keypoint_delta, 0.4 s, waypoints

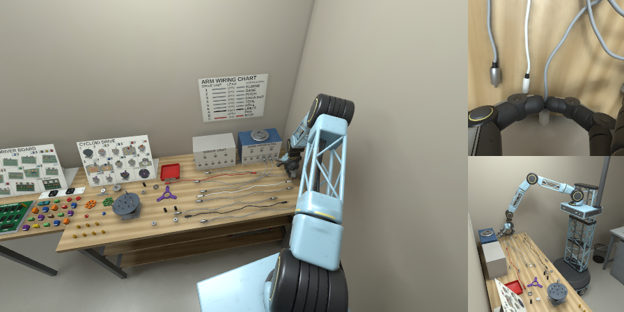R 360 1019 845, 6 99 11, -27 -9 96, 0, tips 0 -14 158, 30 122 159, 0 9 160, -30 126 155. Base. Camera 1075, 0 71 70, 100 0 0

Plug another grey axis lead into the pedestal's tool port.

R501486492493499515486499502t500503498i500504496m500496497r500500500 B500500500
